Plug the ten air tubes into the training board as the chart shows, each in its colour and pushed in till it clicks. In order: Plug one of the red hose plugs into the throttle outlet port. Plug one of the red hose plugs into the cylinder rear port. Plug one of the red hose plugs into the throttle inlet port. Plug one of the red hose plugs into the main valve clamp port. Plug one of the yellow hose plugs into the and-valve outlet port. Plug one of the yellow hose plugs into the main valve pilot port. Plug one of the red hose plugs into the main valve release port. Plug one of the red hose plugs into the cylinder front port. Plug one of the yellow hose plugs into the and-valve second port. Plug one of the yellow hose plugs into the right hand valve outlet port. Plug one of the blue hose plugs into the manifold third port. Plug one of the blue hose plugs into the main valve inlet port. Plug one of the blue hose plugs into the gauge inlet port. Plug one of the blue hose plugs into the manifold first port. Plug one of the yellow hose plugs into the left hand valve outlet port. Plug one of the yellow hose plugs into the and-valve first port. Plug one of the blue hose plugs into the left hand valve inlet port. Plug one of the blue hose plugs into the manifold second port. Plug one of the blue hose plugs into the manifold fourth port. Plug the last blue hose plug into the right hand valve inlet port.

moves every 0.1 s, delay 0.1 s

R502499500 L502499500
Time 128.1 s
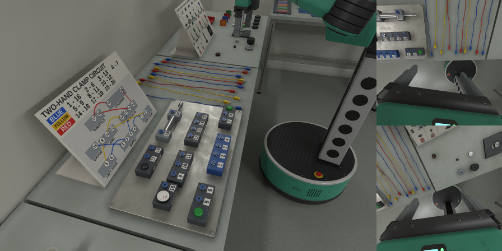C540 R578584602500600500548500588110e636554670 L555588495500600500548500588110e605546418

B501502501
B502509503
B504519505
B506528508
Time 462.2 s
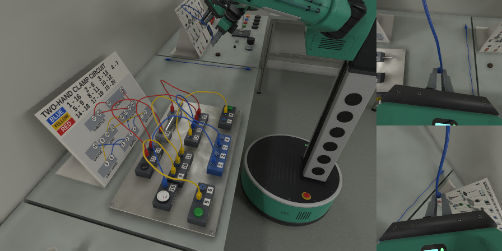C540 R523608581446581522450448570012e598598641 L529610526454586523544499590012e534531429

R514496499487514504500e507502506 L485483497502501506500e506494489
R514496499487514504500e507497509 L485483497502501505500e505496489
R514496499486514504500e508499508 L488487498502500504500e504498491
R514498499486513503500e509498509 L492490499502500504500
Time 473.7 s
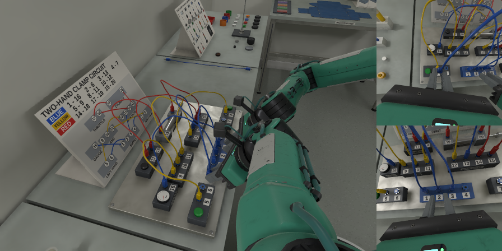C540 R534643399442581511520500598022e616619469 L517627355448581527546500589012e520544262

R507458520501493500500 L496522522500495500500
R507459523501494500500 L492525516500495500500
R508461525500494500500 L493529510500496500500e496521519
R509463525500495500500 L496530507500497500500e497521516
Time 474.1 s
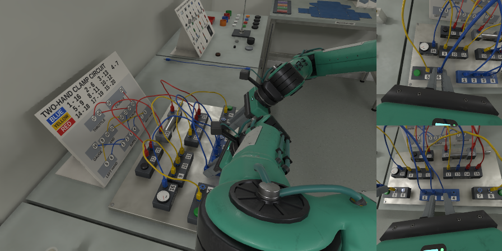C540 R537626408441580506510500599022e620609478 L514638364446581523539500592012e517552274

R509470521500496500500 L498525503e498518509
R507477515500497500500 L499517500e499513504
R504488507 L500509498e500507503
hold
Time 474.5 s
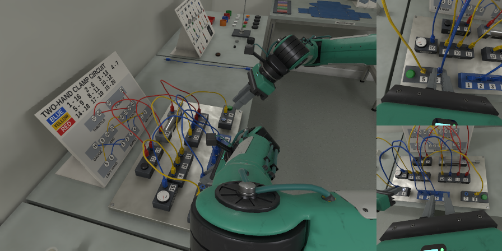C540 R540614416441580503505500600022e625602484 L513647365446581521537500593012e517558276

hold
hold
hold
hold
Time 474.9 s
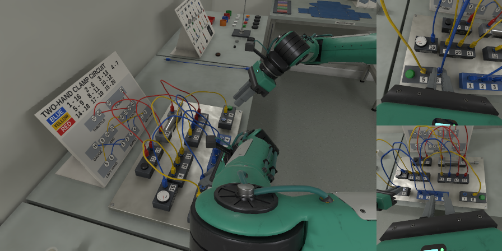C540 R540614416441580503505500600022e625602484 L513648365446581521537500593012e517558277

L501499499
hold
hold
hold
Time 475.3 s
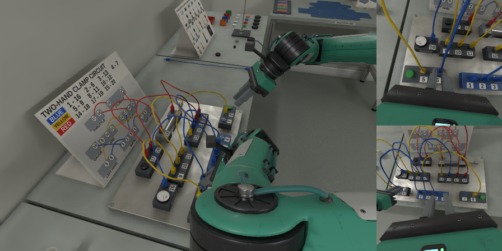C540 R540614416441580503505500600022e625602484 L513648365446581522537500593012e517558276

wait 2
L501500499
L501502498
L501503498
L501503499
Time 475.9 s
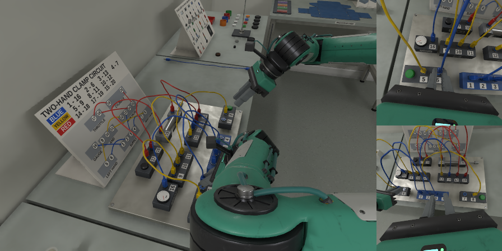C540 R540614416441580503505500600022e625602484 L513648365446581522537500593012e517558276

L501503499
L501504499
L501505499
L501504499
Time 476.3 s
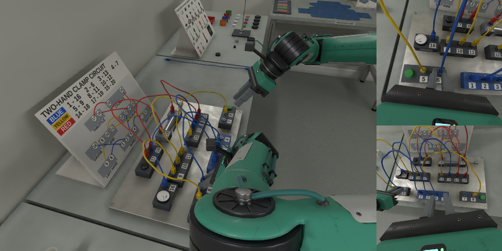C540 R540614416441580503505500600022e625602484 L513650365446581522537500593012e517560277

L501504499
L501505499
R500500499 L501507499
L501507499
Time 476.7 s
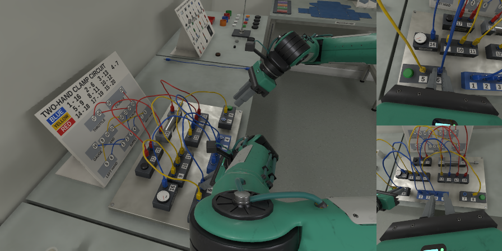C540 R540614416441580503505500600022e625602484 L513652365445581522537500593012e517561277

L501507499
L501509499
L501510499500500499500
L501509499
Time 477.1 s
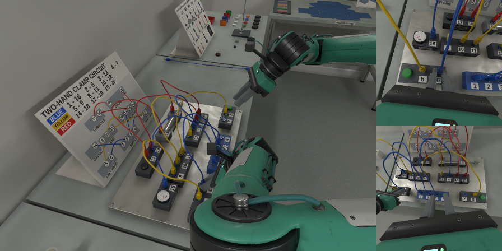C540 R540614416441580503505500600022e625602484 L513653365445580522537500593012e517563277

L501509499
hold
hold
L501507499e500500503
L501504498
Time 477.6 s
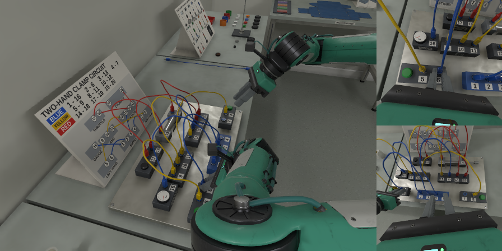C540 R540614416441580503505500600022e625602484 L513653365444580522537500593012e517563277

L501501498
L501499498
L501498498
hold
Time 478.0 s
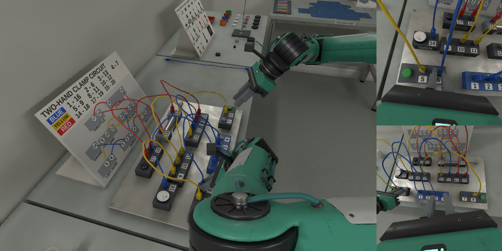C540 R540615416441580503505500600022e625602484 L513653365445581522537500593012e516562277

hold
hold
L501499498500500500514
L501500499500500500510
hold
